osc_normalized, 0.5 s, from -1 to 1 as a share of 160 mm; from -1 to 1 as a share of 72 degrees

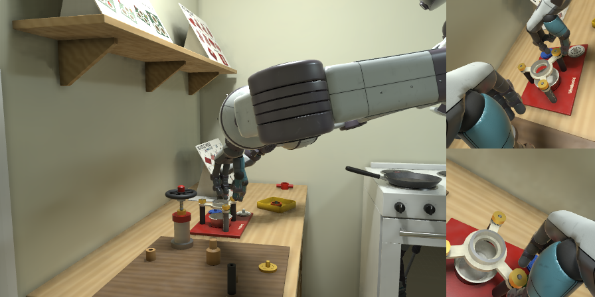R 757 -200 109, 0 0 -100, 100 -4 0, 22, tips 21 29 153, 22 88 155, 9 54 93. L 677 48 189, 0 0 -100, -80 60 0, 49, tips 21 -23 153, 30 -93 155, 6 -93 154. Base. Camera 282 1089 457, 37 -92 -12, -93 -37 -1

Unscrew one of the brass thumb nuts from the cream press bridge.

[-0.009, 0.010, 0.007, 0.000, 0.000, 0.000, 0.77, 0.005, 0.046, -0.007, 0.003, -0.042, -0.008, 0.006, -0.001, -0.007, 0.000, 0.000, 0.000, 0.000, 0.000, 0.000, 0.17, 0.000, 0.000, 0.000, 0.000, 0.000, 0.000, 0.000, 0.000, 0.000, 0.000, 0.000, 0.000]
